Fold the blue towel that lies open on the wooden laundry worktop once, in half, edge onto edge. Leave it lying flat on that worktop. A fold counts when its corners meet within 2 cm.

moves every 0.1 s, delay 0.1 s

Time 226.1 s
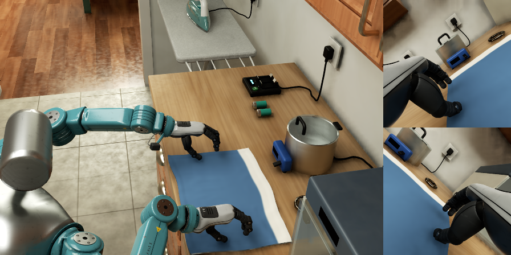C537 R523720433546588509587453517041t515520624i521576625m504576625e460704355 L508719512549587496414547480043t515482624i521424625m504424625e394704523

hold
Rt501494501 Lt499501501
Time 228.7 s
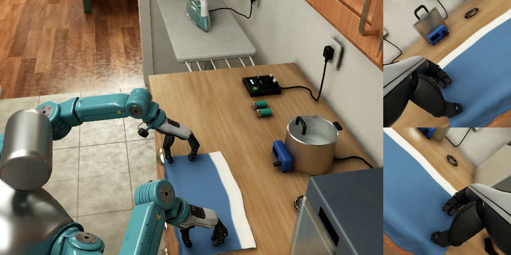C537 R503722430504600501598496519049t515512624i521576625m504576625e458698357 L488722508507599487402504481046t515485625i521424625m504424625e392696519

Rt501509499i500494499m500497499
Rt501515499i500491499m500495499 Lt500502500
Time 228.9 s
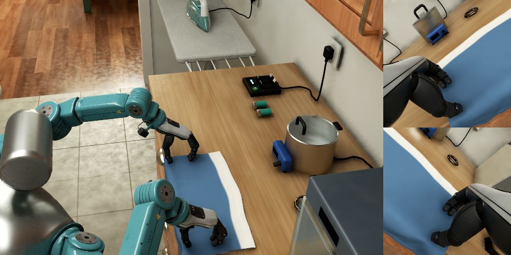C537 R503722430503600501598497519047t515513624i521575625m504576625e459698357 L488722508506599487402503481046t515485625i521424625m504424625e392696519

hold
Rt500508499m500497500 Lt500501500
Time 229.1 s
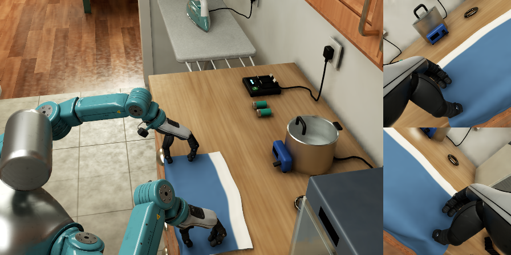C537 R503723430503600501598497519033t516522624i521569625m504572624e458698357 L488722508506599487402503481046t515485625i521424625m504424625e392696519

Rt500503500m500497500
Rt500500501 L501503500
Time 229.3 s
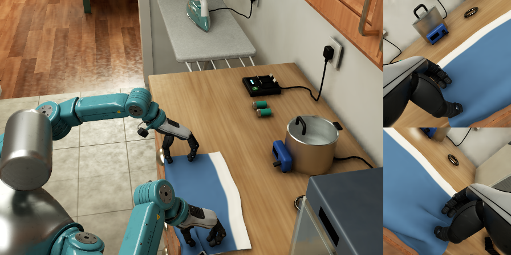C537 R503723430503600501598497519030t516525623i521568624m504571624e458698357 L488722508506599487402503481046t515485625i521424625m504424625e392696519

Rt500499501i500500501m500498501 L501504500t499500500
Lt500496500i500503500m500503500
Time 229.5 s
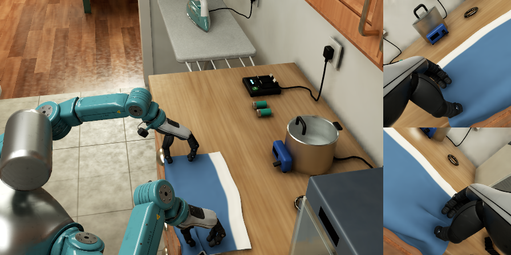C537 R503722430503600501598497519029t516525624i521568625m504569624e458698357 L488722508506599487402503481046t515485625i521424625m504423625e392696519

Rt500498500i500502500m500501500 Lt500495500m500501500
Rt500496500i500504500m500503500 Lt501490498i500506499m500503499
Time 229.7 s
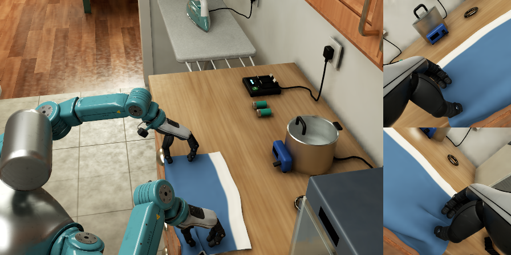C537 R503722430503600501598497519029t516525624i521568625m504569625e458698357 L488722508506599487402503481044t515484625i521425625m504424625e392696520

Ri500505500m500504500 Lt501485497i500508498m500504499
Rt499495501i500505501m500504501 Li500508498m500505499
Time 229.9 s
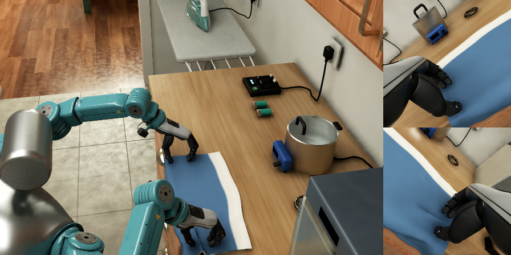C537 R503723430503600501598496519032t516524623i521571625m504571625e458698357 L488722508506599487402503481034t516477623i521430624m504426624e392696520

Rm500503501 L502503500t500491499i500505499
R500504500t499495501i500503500m500503501 Lt500497500i500502500m500503500
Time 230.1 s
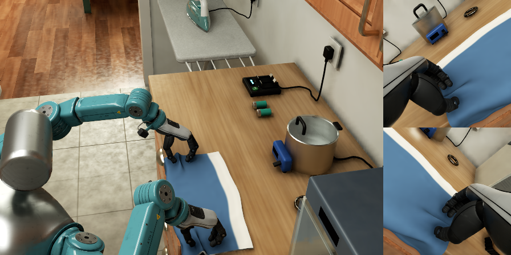C537 R503722430503600501598496519034t515523624i521573626m504572625e458698357 L488723508506599487402504481024t516470622i521434623m504429624e392696520

R500504500t499494501i500502500 L501503500t499502501i500499501m500502501
hold
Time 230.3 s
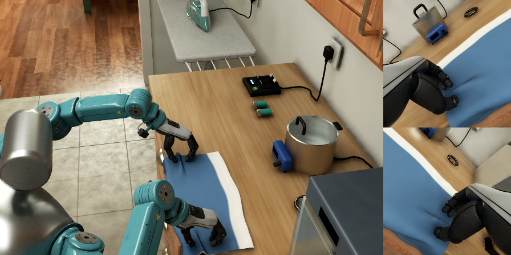C537 R503722430504600501598496519035t515523624i521574625m504573625e458698357 L488723508506599487402504481023t516470622i521434624m504429624e392696520

R500503500t499493501 L501504500t499504501
Lt499504501i500499501
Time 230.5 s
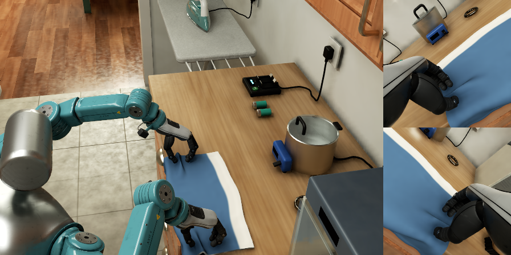C537 R503722430504600501598496519037t515522624i521574626m504574625e458698357 L488723508507599487402504481024t516471623i521433624m504430624e392696520

Lt499504501
Rt500501501i500496500m500497500
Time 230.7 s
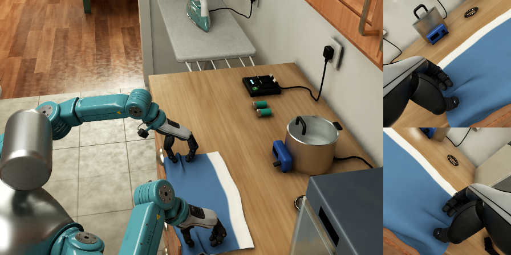C537 R503722429503600501598496519038t515521624i521575626m504574625e458698357 L488723508507599487402504481025t516471623i521433625m504430624e392696520

Rt500504500m500498500 Lt499504501i500499500
Rt501509499i500493499m500496499 L500503499t499505501i500498500m500500501
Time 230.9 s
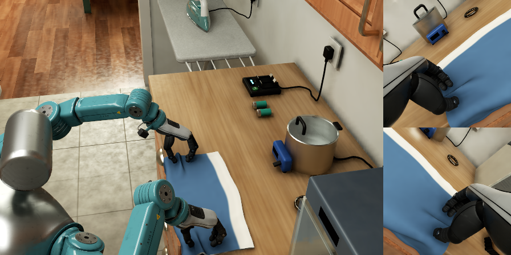C537 R503722429503600501598497519036t515521625i521572626m504572625e458698357 L488723508507599487402504481025t516472623i521433625m504430624e392696520

Rt501515497i500491498m500495499 Li500497500
Rm500495499 L501504500t499501501i500501500m500503501
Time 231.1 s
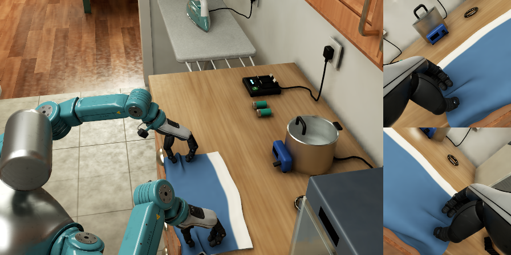C537 R503722429503600501598497519031t515524624i521570625m504571625e458698357 L488722508507599487402504481027t516473623i521432625m504430625e392696520

Rt501510498i500494499m500496500 Lt500499500m500500501
Rt500506498i500496499m500496499 Lt500494499i500505499m500501500
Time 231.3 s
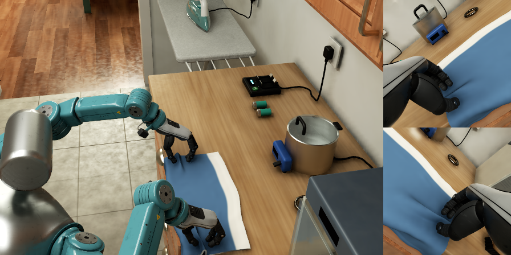C537 R503723429503600501598497519017t516534622i521565624m504568624e458698357 L488722508507599487402504481027t516473624i521432625m504431625e392696520

Rt500504499i500496499 Lt501488497i500508498m500503499
R500503501t500501500i500498500m500498500 L501504500
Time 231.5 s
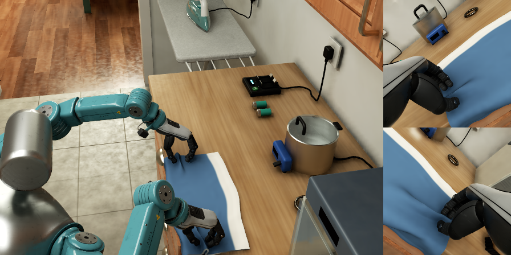C537 R503723429503600501598496519013t516536622i521563624m504566624e458698357 L488722508507599487402504481024t516471623i521434625m504431625e392696520

Rt499498501i500500501
R500503500t499497501i500501501 Lt500497500m500503500
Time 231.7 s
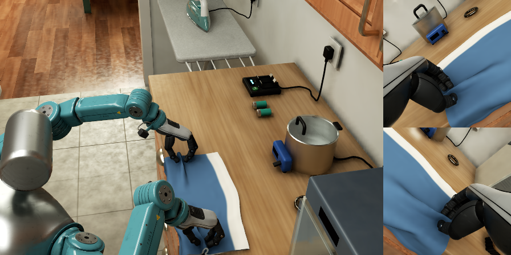C537 R503723430504600501598496519012t516537622i521562624m504565624e458698357 L488723508507599487402504481012t517463621i521440623m504433624e392696520

Rt499496502m500500501 Lt499500501i500500501
Rt499496502i500502501 Lt499502501i500499501m500501501
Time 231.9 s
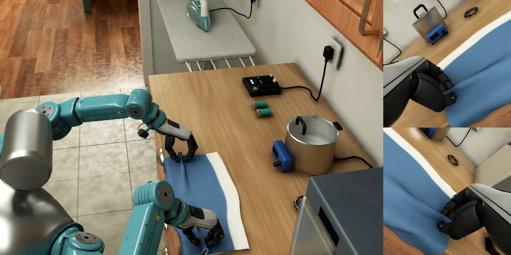C537 R503723430504600501598496519012t516536622i521562624m504565624e458698357 L488723508507599487402504481011t517463622i521440623m504434624e392696520

Rt499495502 L500504500t499503501
Lt499504501
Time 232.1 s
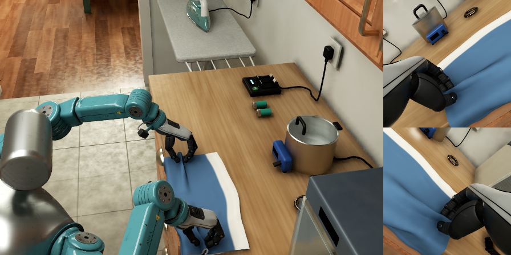C537 R503723430504600501598496519013t516536623i521563625m504564624e458698357 L488723508507599487402504481011t516463622i521439624m504434624e392696520

Lt499504502i500498501
Rt500499500i500499500m500499500 L501504500t499501500i500500501m500501500
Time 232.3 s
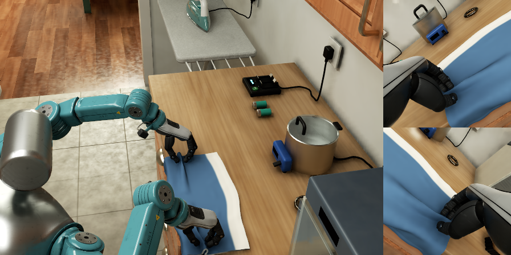C537 R503723430504600501598496519014t516535623i521563625m504565624e458698357 L488723508507599487402504481013t516465622i521439624m504434624e392696520

Rt499500500i500498500m500498500 Lt500496499i500503499m500503500
Rt500503499i500497499m500497500 Lt500493498i500506498m500504500
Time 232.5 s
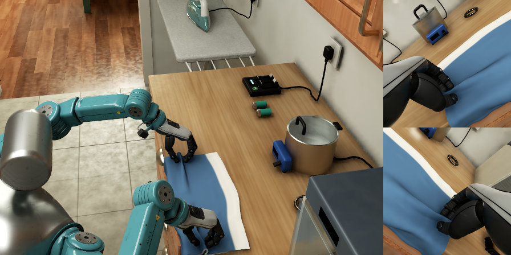C537 R503723430504600501598496519013t516535623i521563625m504564624e458698357 L488723508507599487402504481014t516465623i521439625m504434624e392696520

Rt500507498i500494498m500496499 Lt500493498
Rt501508498i500494498
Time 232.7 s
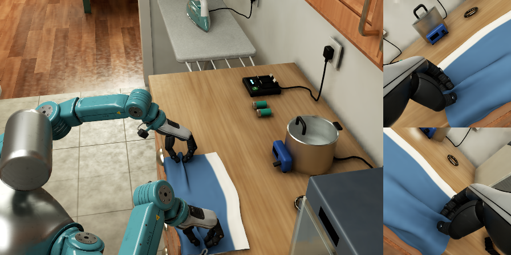C537 R503723430504600501598496519011t516536623i521561624m504563624e458698357 L488723508507599487402504481008t516462622i521442624m504436624e392696520

Lt500496499i500503499m500502500
Rm500498500
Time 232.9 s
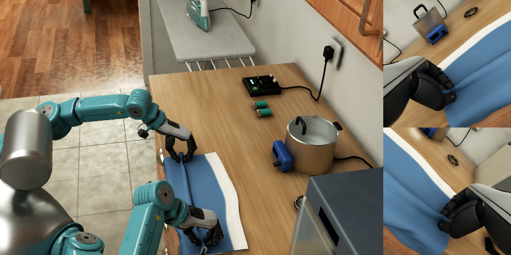C537 R503723429504600501598496519006t516539622i521559624m504561624e458698357 L488723508507599487402504481006t516461622i521442624m505437624e392696520

Ri500496499 Lt500496499i499504499
hold
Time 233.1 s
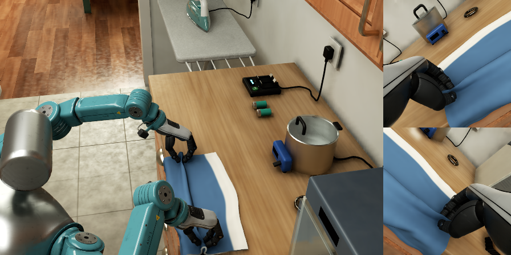C537 R503723429504600501598496519006t516539622i521559624m504560624e458698357 L488723508507599487402504481006t516461622i521442624m505438623e392696520

Rt500506498m500498500 Lt500496499m500502500
Ri499496499 Li500504499
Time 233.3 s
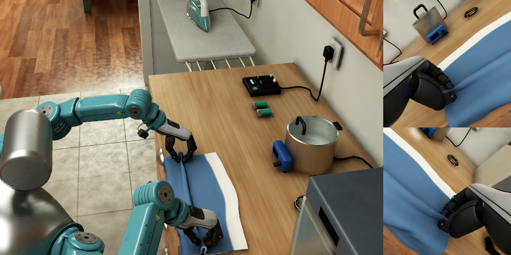C537 R503723429504600501598496519006t516539622i521558624m504560624e458698357 L488723508507599487402504481006t516461622i521442624m505438623e392696520

Lt500495499
Li500505499
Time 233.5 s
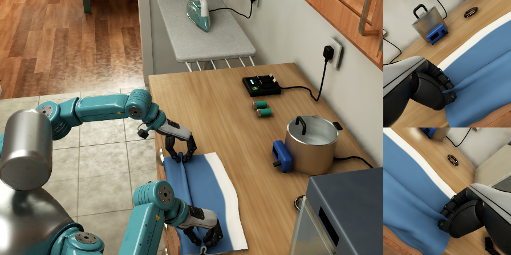C537 R503723429504600501598496519005t516539622i521558624m504560624e458698357 L488723508507599487402504481005t516461622i521442624m505439623e392696520

Rm500498500 L501504500m500502501
Ri500496499 Lt500495498
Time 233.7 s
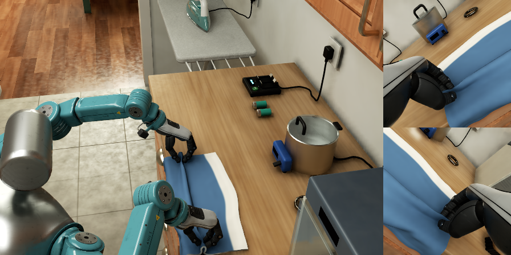C537 R503723430504600501598496519005t516539622i521558624m504559624e458698357 L488723508507599487402504481005t516460622i521442624m505439623e392696520

Lt500494498i500505498
Ri500495499 Li500506498m500502500
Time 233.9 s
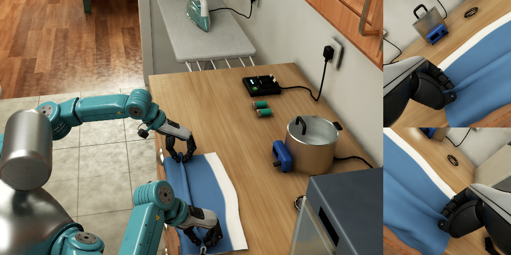C537 R503723430504600501598496519005t516539622i521558624m504559624e458698357 L488723508507599487402504481005t516460622i521442624m505439624e392696520

Rt501507498 Lm500502500
hold
